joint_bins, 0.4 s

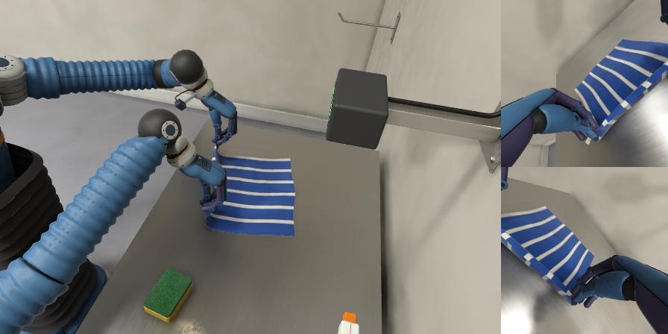R joints 94 24 -68 98 -121 93 -124, 783 25 79, -7 -2 -100, 98 19 -7, 0, tips 14 36 144, 24 47 142, 5 43 142, -10 42 138. L joints 80 47 -49 112 56 -105 58, 736 269 78, -7 -1 -100, -98 -19 7, 0, tips 15 -31 144, 23 -45 142, 6 -44 142, -10 -42 138. Torso joints 230. Camera 1010 -545 747, -15 73 -67, 97 25 5

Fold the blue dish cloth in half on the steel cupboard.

140 106 129 70 142 127 98 0 128 128 128 128 128 128 128 128 128 128 128 128 146 113 121 80 137 128 106 0 128 128 128 128 128 128 128 128 128 128 128 128 127
